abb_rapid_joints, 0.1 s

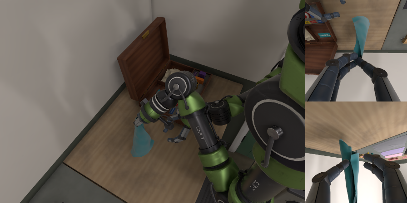R joints -55 -26 108 -58 -49 -43, 354 43 178, 45 63 -63, -81 58 1, 33, tips 0 -25 145, 12 26 147, -12 25 146. L joints -32 -10 136 -48 -107 -79, 431 119 355, 49 -13 -86, 18 98 -4, 0, tips 0 5 147, 12 -5 147, -12 -5 149. Torso joints 837. Base. Camera 173 450 983, 32 -52 -79, -87 -49 -3
T_ROB_R: MoveAbsJ [-54.6,-26.4,108.2,-58.2,-48.9,-42.8], vmax, fine, tool0;
T_ROB_R: g_MoveTo 33.4;
T_ROB_R: Set_thumb [0.0,-25.1,145.0];
T_ROB_R: Set_index [11.5,25.9,146.5];
T_ROB_R: Set_middle [-11.5,25.1,146.3];
T_ROB_L: MoveAbsJ [-31.8,-10.5,136.0,-47.9,-106.9,-79.4], vmax, fine, tool0;
T_ROB_L: g_MoveTo 0.0;
T_ROB_L: Set_thumb [0.0,5.5,146.8];
T_ROB_L: Set_index [11.5,-4.8,147.2];
T_ROB_L: Set_middle [-11.5,-4.6,148.6];
Set_torso [836.6];
Set_base [0.0,0.0,0.0];

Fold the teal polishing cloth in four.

T_ROB_R: MoveAbsJ [-48.5,-25.9,107.5,-55.1,-39.2,-49.1], vmax, fine, tool0;
T_ROB_R: g_MoveTo 35.7;
T_ROB_R: Set_thumb [0.0,-26.9,145.7];
T_ROB_R: Set_index [11.5,26.1,147.3];
T_ROB_R: Set_middle [-11.5,26.6,146.3];
T_ROB_L: g_MoveTo 0.2;
T_ROB_L: Set_thumb [0.0,-1.6,143.8];
T_ROB_L: Set_index [11.5,-0.6,145.5];
T_ROB_L: Set_middle [-11.5,2.9,145.4];
